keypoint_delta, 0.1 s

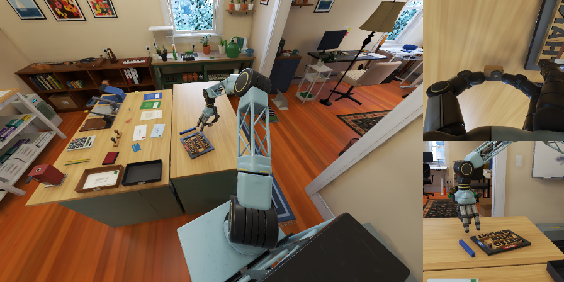R -10 783 922, 0 100 -1, -87 0 -50, 32, tips 0 -29 158, 30 99 173, 0 26 160, -30 102 173. Camera 845, 0 74 68, 100 0 0

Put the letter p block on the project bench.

R543501531487500493512500508t500502499i500500500m500496498r500500500
